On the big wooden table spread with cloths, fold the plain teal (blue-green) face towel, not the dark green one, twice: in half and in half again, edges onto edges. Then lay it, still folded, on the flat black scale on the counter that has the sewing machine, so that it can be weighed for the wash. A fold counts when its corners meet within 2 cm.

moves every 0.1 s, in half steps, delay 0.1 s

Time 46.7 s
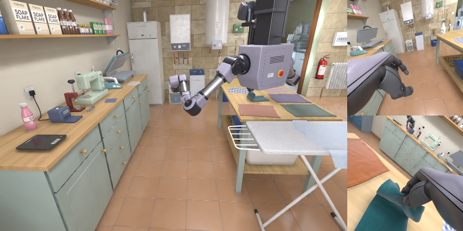C523 R686636706491599494401491492002t514535625i521552626m505553627r489547622l472548610e738595638 L507616638535589530528521406020t515478624i523429625m505456575r489460566l473462560e522606527

R589526501500502527500
R582536501500500524500
R562534501500500517500
R542524500498500511500
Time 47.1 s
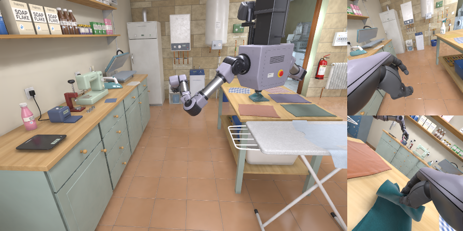C523 R703641706472596494404472493001t514536625i521551626m505553627r489547622l472548610e747585636 L507616638535589530529521406020t515478624i523429625m505456575r489460566l473462560e522606527

R519512499499500506500
hold
R500502500499500498500
hold
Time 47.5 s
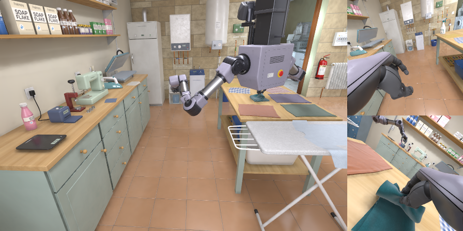C523 R707644706468595494406468493001t514536625i521551626m505553627r489547622l472548610e746586637 L507616638535589530528521406020t515478624i523429625m505456575r489460566l473462560e522606527

hold
R513516501500500503500
R526532502500500507500
R527536500500500507500
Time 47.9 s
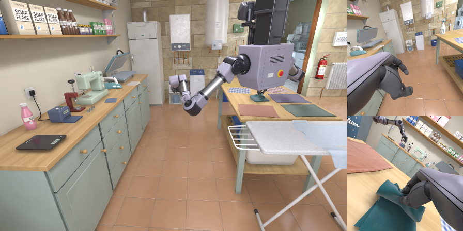C523 R709646707467594493406467494001t514536625i521550626m505553627r489547622l472548610e745587638 L507616638535589530528521406020t515478624i523429625m505456575r489460566l473462560e522606527

R523532501499500506500
R513520501
hold
hold
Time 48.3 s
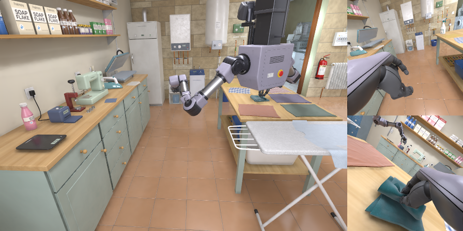C523 R713651707463593493407463494000t514536625i521550626m505553627r489547622l472548610e739591641 L507615638535589530528521406020t515478624i523429625m505456575r489460566l473462560e522606527

hold
R501500494
R500500490
hold
hold
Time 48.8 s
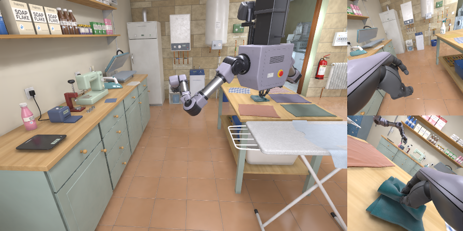C523 R713651706464593493407463494000t514536625i521550626m505553627r489547622l472548610e741590640 L507616638535589530528521406020t515478624i523429625m505456575r489460566l473462560e522606527

hold
R500500500501500502500
Rt502514495i500497499m500501498r499508501l498508501
Rt501492499i502516501m500517500r498521502l496519502
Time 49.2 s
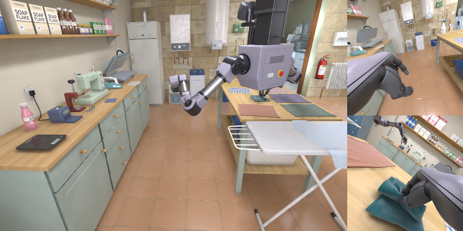C523 R713651706463593493407463494000t514536625i521550626m505553627r489547622l472548610e741590639 L507616638535589530528521406020t515478624i523429625m505456575r489460566l473462560e522606527

Rt501477499i503527501m500526499r497529500l494528500
Rt501473500i503529499m500522499
Ri502520498m500515499r499510498
Rt500493500i501508499r499508499l498508499
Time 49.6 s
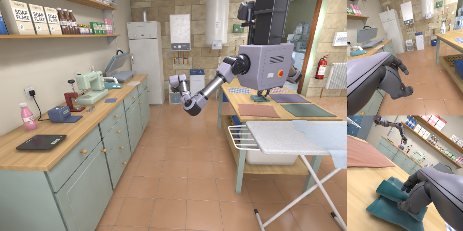C523 R713651706463593493407463494042t515518625i523574627m505576626r487574623l466574611e741590639 L507616638535589530528521406020t515478624i523429625m505456575r489460566l473462560e522606527

Rt500499500m500502500
hold
Ri500499500
hold
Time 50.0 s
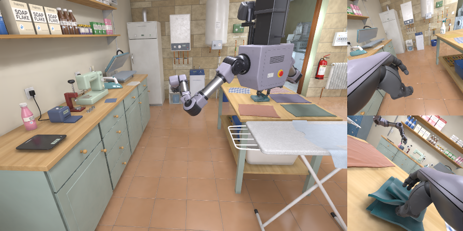C523 R713651706463593493407463494055t515511624i524582626m505582625r486582622l465582610e741590639 L507616638535589530528521406020t515478624i523429625m505456575r489460566l473462560e522606527

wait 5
R503500500
R520494501
R536482502
R528460502
R511442502
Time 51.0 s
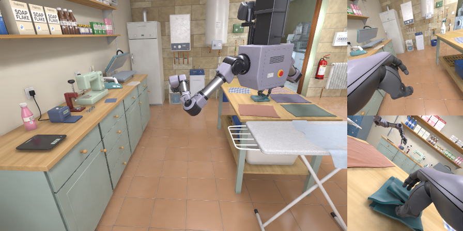C523 R717650706463593493407463494055t515511624i524582626m505582625r486582622l465582610e742589640 L507615638535589530528521406020t515478624i523429625m505456575r489460566l473462560e522606527

R485438503500500493500
R462444505500498486500
R449468504500498476500
R446490506501498470500
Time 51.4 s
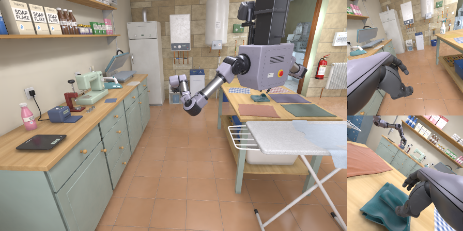C523 R715637707469595493405468493055t515511624i524582626m505582625r486582622l465582610e749580638 L507616638535589530528521406020t515478624i523429625m505456575r489460566l473462560e522606527

R447504508501498467500
R448508510503498469500
R459506507503498476500
R472504505501498484500
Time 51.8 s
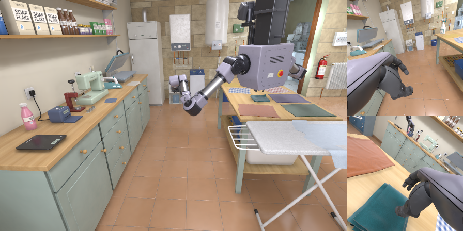C523 R704637708493600494401492491055t515511624i524582626m505582625r486582622l465582610e746584638 L507616638535589530528521406020t515478624i523429625m505456575r489460566l473462560e522606527

R488502504501500492500
R497500502500500497500
hold
hold
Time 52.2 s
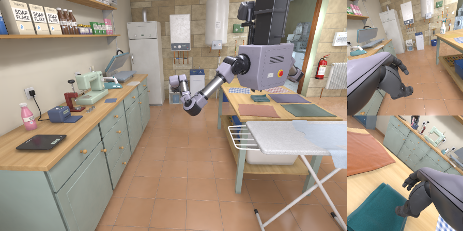C523 R700637709501600495400500491055t515511624i524582626m505582625r486582622l465582610e743588639 L507615638535589530528521406020t515478624i523429625m505456575r489460566l473462560e522606527

R495514496501504494500
R488528494501506487500
R484542492500508483500
R483546493501510480500
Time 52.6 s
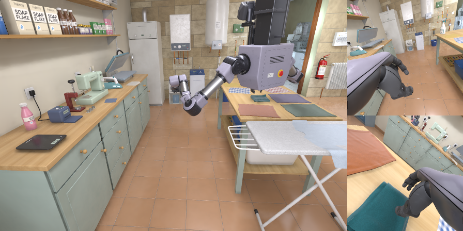C523 R700641708505600495400505493055t515511624i524582626m505582625r486582622l465582610e742591638 L507616638535589530528521406020t515478624i523429625m505456575r489460566l473462560e522606527

R483542493502510482500
R487534495501508484500
R493530497
R497530500
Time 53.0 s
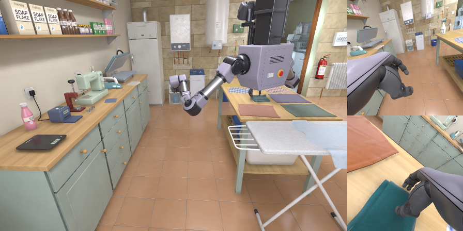C523 R697650707518598495402518500055t515511624i524582626m505582625r486582622l465582610e736600636 L507616638535589530528521406020t515478624i523429625m505456575r489460566l473462560e522606527

R499528498
R499524498
R500516500
hold
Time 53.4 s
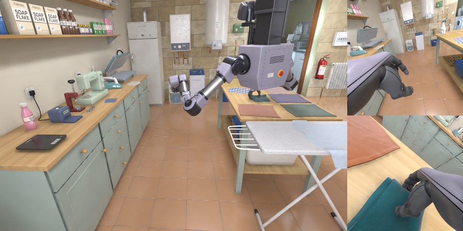C523 R696656706519598495402519500055t515511624i524582626m505582625r486582622l465582610e732604635 L507616638535589530528521406020t515478624i523429625m505456575r489460566l473462560e522606527

Rt500501500m500501500
hold
Rt500502500i500498500m500499501r500498500l500499500
R504502499500500497500t500505500i500495500m500496501r500495500l501496500
R507502500499500496500
R509504499498500494500t500505500i500495500m500495500r500495500l501496500
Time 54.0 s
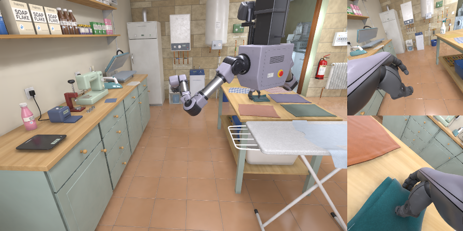C523 R696656707519598495402519500053t515512624i523580626m505580625r486580622l465581610e732604634 L507616638535589530528521406020t515478624i523429625m505456575r489460566l473462560e522606527

R506504498500500493500t500505500i500495500m500495500r500495500l501496500
R506502498500500493500i500495500m500495500r500495500l501496500
R508502497500500493500t499504500i499495500m500495500r500495500l501496500
R506502498500500493500t499504500i499495500m500495500r500495500l501496500
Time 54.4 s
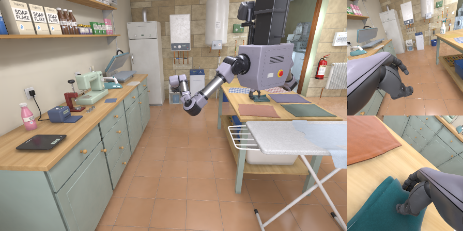C523 R698656707523597495403523500041t516517625i523574625m505573625r487574622l466575610e731605635 L507616638535589530528521406020t515478624i523429625m505456575r489460566l473462560e522606527

R506502498499500491500t500505500i499495500m500495500r500495500l501496500
R507502500499500491500t500505500i499495500m500495500r500495500l501496500
R507502500500500490500t500505500i500495500m500495500r500495500l501495500
R504502499499500488500t500505500i499495500m500495500r500495500l501495500
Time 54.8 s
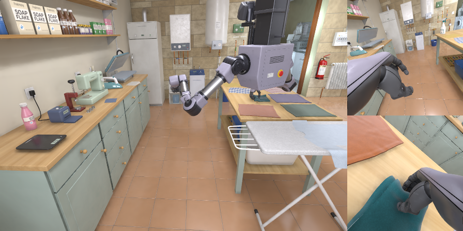C523 R699656706529596495404529500030t515522625i522568625m505567625r487568622l467570610e730606635 L507615638535589530528521406020t515478624i523429625m505456575r489460566l473462560e522606527

R503502498499500488500t500506500i499495500m500495500r500495500l501495500
Rt500506500i499494500m500495500r500495500l501494500
R503502500500500497500t500507500i499494500m500495500r500495500l501494500
Rt501508499i499493499m500494499r500495500l501494500
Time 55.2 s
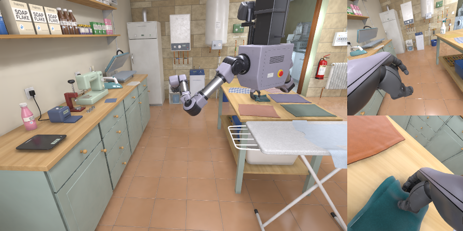C523 R700656706535593495406535500021t514526625i522563626m505562626r488562622l468564610e727608635 L507615638535589530528521406020t515478624i523429625m505456575r489460566l473462560e522606527

R502498499t501504499i499493499m500494499r500494500l501494500
R509480499500500507500i499492499m500494499r501494500l501494500
R520458501500500514500m500494499r501494500l501494500
R527442500499500520500i499492499m500494499r501494499l501494500
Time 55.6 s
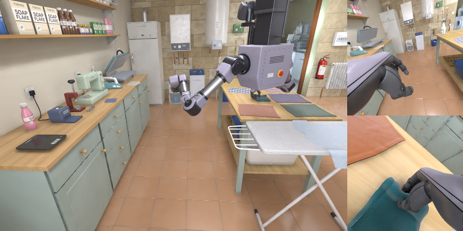C523 R701655706534594495406534500017t514526625i521558626m505557626r488556622l470557610e730606635 L507615638535589530528521406020t515478624i523429625m505456575r489460566l473462560e522606527

R526434502501500522500i499492499m500494499r501494499l501494499
R523430501501500522500i499492498m500493499r500495499
R522426499499500523500i500495499m500493499
R519416499500500524500t501508499i500496499m500495499l500499500
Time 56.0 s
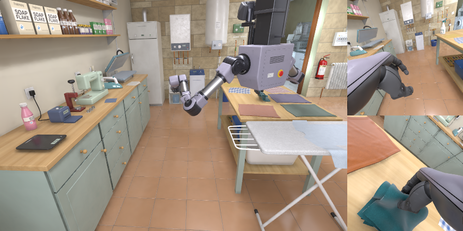C523 R706641706520598495402520500015t514523625i521554627m505553626r489549622l471549609e746588636 L507616638535589530528521406020t515478624i523429625m505456575r489460566l473462560e522606527

R517406500501502522500t502519496i499490497m500496497r500498500
R508418497499506513500t503531491i499484493m500492495
R493442493497512502500t504538486i498480491m500490494
R479474491495516489500t504535487
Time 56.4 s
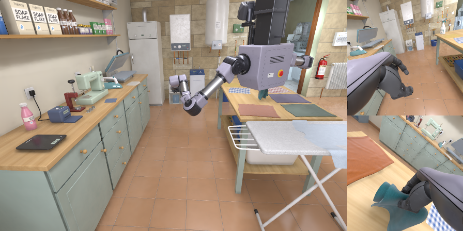C523 R709623706507600495400507502011t514526625i521552626m505553627r489548622l472549609e756558637 L508616638535589530528521406020t515478624i523429625m505456575r489460566l473462560e522606527

R469498490495518479500
R461506493501522480500
R460506502506526484500t505534487i498480491m500489494
R459504507510528486500
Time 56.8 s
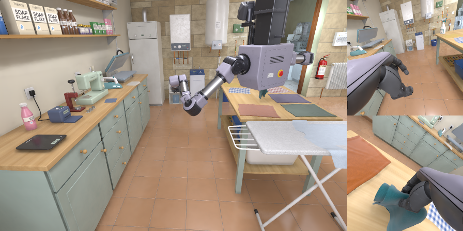C523 R703620704517598491403519515010t513528625i521552626m505553626r489548622l472549609e756555637 L507616638535589530528521406020t515478624i523429625m505456575r489460566l473462560e522606527

R453502509512530489500t506535487
R451502510512530489500m500489495
R452500512513530491500
R455500509513532494500m500488495
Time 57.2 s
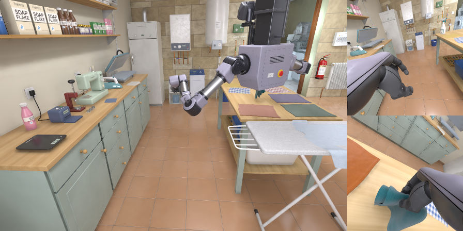C523 R694621706524597494411525538009t511527625i521551626m505552626r489549623l472549609e751577636 L507616638535589530528521406020t515478624i523429625m505456575r489460566l473462560e522606527

R464500508513532498500
R467500506513532501500m500488494
R469500505512532504500
R469500505512530504500r500494497
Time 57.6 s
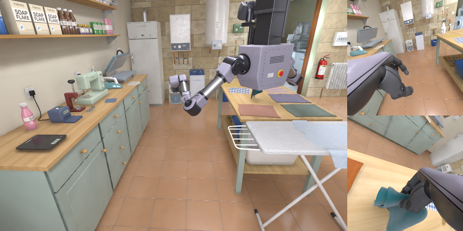C523 R685621708525597497424521561009t509528625i521550625m505552627r489549623l472549609e739596636 L507616638535589530528521406020t515478624i523429625m505456575r489460566l473462560e522606527

R469500505512530504500
R471498504512530504500
R471496501512532504500
R476496497511532505500
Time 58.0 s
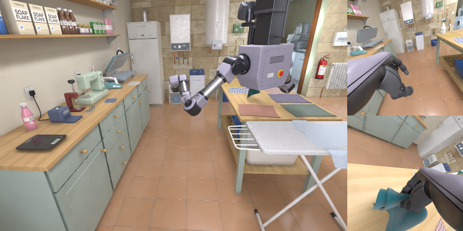C523 R678620709520598501440512579008t508528624i521550625m505552627r489549622l472549609e725610634 L507616638535589530529521406020t515478624i523429625m505456575r489460566l473462560e522606527

R479494495511530505500
R482492495510530508500
R484492494510530510500
R487492495510530510500
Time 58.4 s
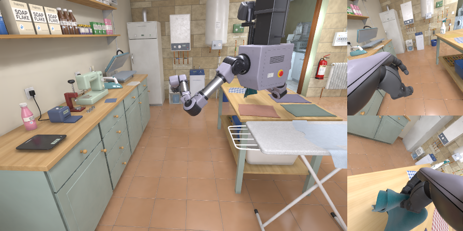C523 R673619708515599505460502592008t507528624i521549625m505552627r489549623l472549609e710620630 L507616638535589530528521406020t515478624i523429625m505456575r489460566l473462560e522606527

R487490492508530511500
R488488489509530513500
R489488491511530512500
R490488490508530511500
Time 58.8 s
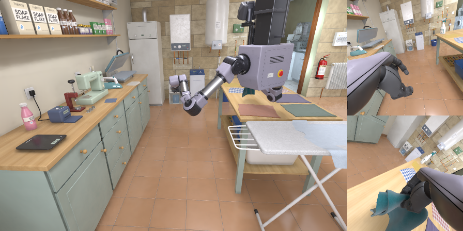C523 R669616706507599509482493598008t507528624i521549625m505552627r489550623l472549609e699625626 L507616638535589530528521406020t515478624i523429625m505456575r489460566l473462560e522606527

R489488491508532511500
R489488491508530511500
R489488491508528511500
R493490493507522507500
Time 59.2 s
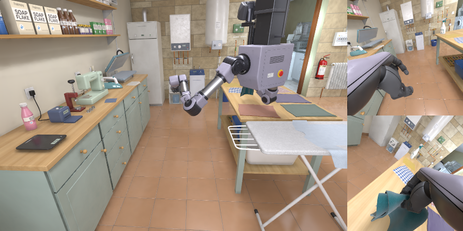C523 R667614704501599514506486599007t506528624i521549625m505552627r489550623l472549609e686628622 L507616638535589530528521406020t515478624i523429625m505456575r489460566l473462560e522606527

R495496496505514504500
R498498497502508503500t512535488
hold
hold
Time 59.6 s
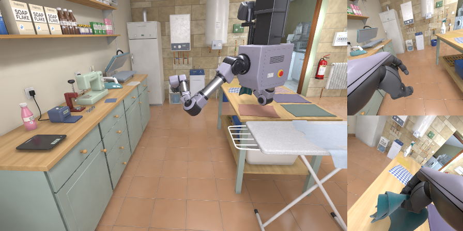C523 R665612703498598518519483597007t506528624i521548625m505552627r489550623l472549609e679629619 L507616638535589530528521406020t515478624i523429625m505456575r489460566l473462560e522606527

hold
hold
hold
hold
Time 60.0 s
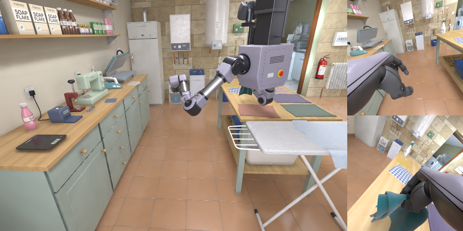C523 R665612703498598518519483597007t506528624i521548625m505553627r489550623l472549609e679629619 L507616638535589530528521406020t515478624i523429625m505456575r489460566l473462560e522606527

R500500500500502500500
hold
hold
hold
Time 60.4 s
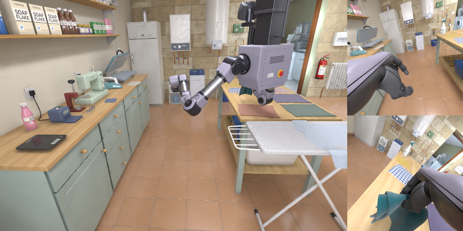C523 R665612703498598518519483597007t506528624i521548625m505553627r489550623l472549609e679629619 L507616638535589530528521406020t515478624i523429625m505456575r489460566l473462560e522606527

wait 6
R500496500 L500498500
R500484500e500486500 L500486500e500486500
R500468500e500468500 L500468500e500468500
R500456503e498458501 L500456500e498458501
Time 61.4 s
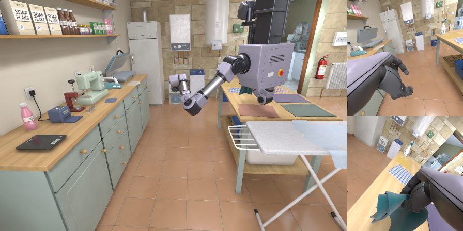C523 R665610703498598518519483597007t506528624i521548625m505553627r489550623l472549609e678628620 L507613638535589530529521406020t515478624i523429625m505456575r489460566l473462560e522605527

R500452500e496456505 L500452500e497454500
R500452500e496458505 L500452500e496456501
R500460500e500462500 L500460500e500462500
R500474500e505464489 L500474500e506468501
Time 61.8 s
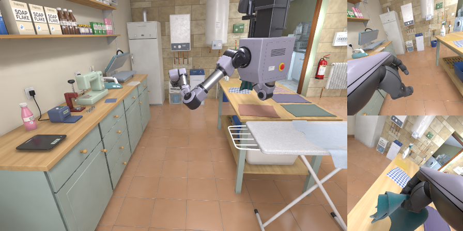C523 R665600703498598518519483597007t506528624i521548625m505553627r489550623l472549609e678618621 L507603638535589530528521406020t515478624i523429625m505456575r489460566l473462560e521595527

L500492500
hold
R500500500
hold
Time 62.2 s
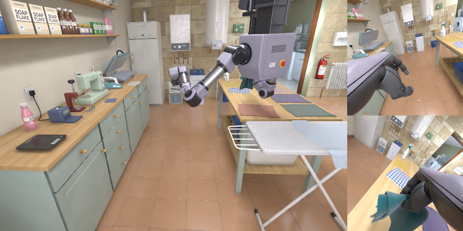C523 R665598703498598518519483597007t506528624i521548625m505553627r489550623l472549609e679614619 L507601638535589530528521406020t515478624i523429625m505456575r489460566l473462560e522591527

hold
hold
hold
hold
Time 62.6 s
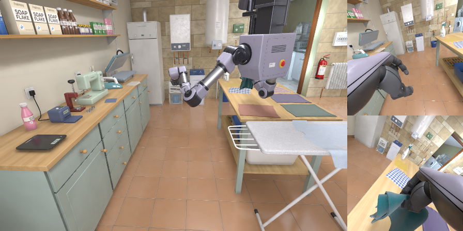C523 R665597703498598518519483597007t506528624i521548625m505553627r489550623l472549609e678614620 L507601638535589530528521406020t515478624i523429625m505456575r489460566l473462560e522591527

hold
hold
hold
B502502503
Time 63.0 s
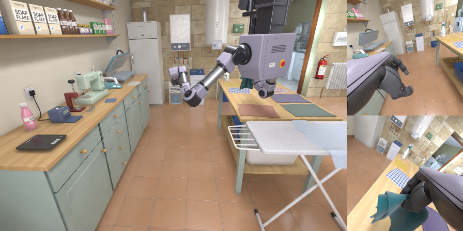C523 R665597703498598518519483597007t506528624i521548625m505553627r489550623l472549609e678614620 L507601638535589530528521406020t515478624i523429625m505456575r489460566l473462560e522591527

B506505509
B511509516
B515513522
B518517527
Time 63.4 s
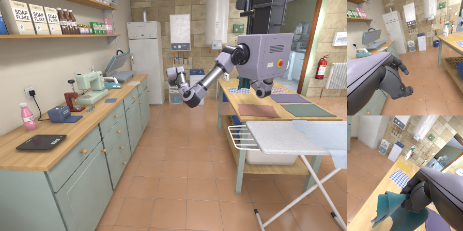C523 R656597706497598518516483597007t506528624i521549625m505553627r489550623l472549609e674614622 L501601635534589532532521408020t515478624i523429625m505456575r489460566l473462560e520591525

B522520533
B526523539
B529527545
B532530549
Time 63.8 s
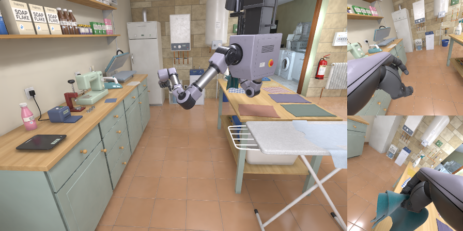C523 R627597712495598517505483598007t507528624i521549625m505553627r489550623l472549609e655614630 L480601625530589535542521412020t515478624i523429625m505456575r489460566l473462560e511591518

B535533554
B538536559
B540539563
B542541566
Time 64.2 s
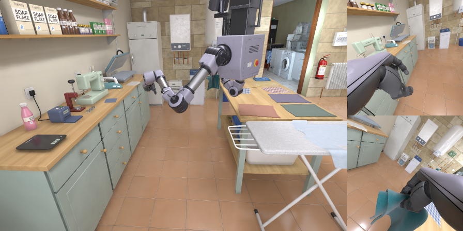C523 R580597714493598516489483598008t508528625i521549625m505553627r489549623l472549609e623614638 L450600603524589540556521420020t515478624i523429625m505456575r489460566l473462560e500591504

Rt510535487 B545543570
B547545573
B549548577
B549549578
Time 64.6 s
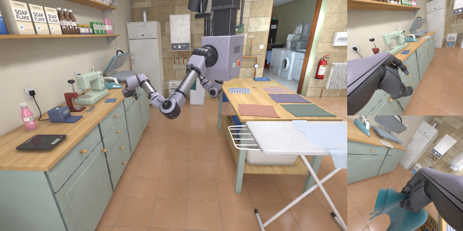C523 R521597706489598514468483593008t509528625i521550625m505552627r489549622l472549609e580614641 L418601570514589544572521434020t515478624i523429625m505456575r489460566l473462560e488591484

B551551581
B552551582
B551551581
B551551581
